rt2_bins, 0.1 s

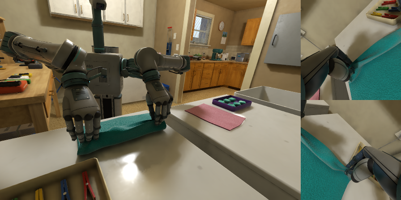R 619 126 57, -1 0 -100, 85 52 -1, 0, tips 17 36 123, 22 53 121, 4 48 123, -12 48 120, -28 50 106. L 513 304 52, -5 0 -100, -88 -47 4, 3, tips 17 -46 119, 19 -65 123, 6 -62 125, -13 -56 120, -27 -57 107. Camera 936 249 284, -93 8 -35, 6 100 5

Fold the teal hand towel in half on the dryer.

0 129 128 127 128 129 126 255 128 128 128 128 128 128 128 128 128 128 128 128 128 128 128 129 128 127 128 128 128 255 128 128 128 128 128 128 128 129 128 128 128 128 128 128 128
